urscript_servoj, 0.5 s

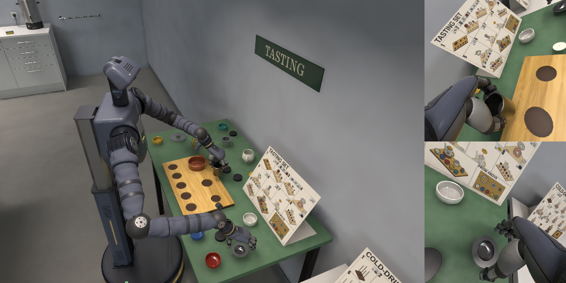R joints 20 62 -35 88 51 -42 21, 543 -436 60, 0 0 -100, 100 1 0, 86, tips 15 -4 124, 21 97 126, 4 97 125, -12 98 122, -28 98 106. L joints 39 30 -60 109 28 -72 37, 502 50 116, 0 0 -100, -89 46 0, 44, tips 15 -18 124, 24 -77 125, 6 -77 125, -10 -43 56, -22 -42 51. Torso joints 780. Base. Camera 324 -1249 1186, 9 82 -56, 99 -11 0
servoj([0.3472, 1.0782, -0.6144, 1.5412, 0.8832, -0.7356, 0.3630]) # right
rq_move(26) # right
set_thumb([0.015, -0.004, 0.124]) # right
set_index([0.021, 0.097, 0.126]) # right
set_middle([0.004, 0.097, 0.125]) # right
set_ring([-0.012, 0.098, 0.122]) # right
set_little([-0.028, 0.098, 0.106]) # right
servoj([0.6880, 0.5292, -1.0453, 1.9111, 0.4895, -1.2532, 0.6449]) # left
rq_move(137) # left
set_thumb([0.015, -0.018, 0.124]) # left
set_index([0.024, -0.077, 0.125]) # left
set_middle([0.006, -0.077, 0.125]) # left
set_ring([-0.010, -0.043, 0.056]) # left
set_little([-0.022, -0.042, 0.051]) # left
set_torso([0.780])
set_base([0.000, 0.000, 0.0000])

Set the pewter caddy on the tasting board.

servoj([0.3466, 1.0791, -0.6139, 1.5427, 0.8836, -0.7354, 0.3639]) # right
rq_move(27) # right
set_index([0.021, 0.097, 0.125]) # right
set_middle([0.004, 0.098, 0.125]) # right
set_ring([-0.012, 0.097, 0.122]) # right
servoj([0.7221, 0.2184, -1.1729, 1.7609, 0.3285, -1.3348, 0.7483]) # left
rq_move(176) # left
set_thumb([0.016, -0.034, 0.121]) # left
set_index([0.023, -0.068, 0.124]) # left
set_middle([0.006, -0.068, 0.123]) # left
set_base([0.000, 0.000, -0.0005])
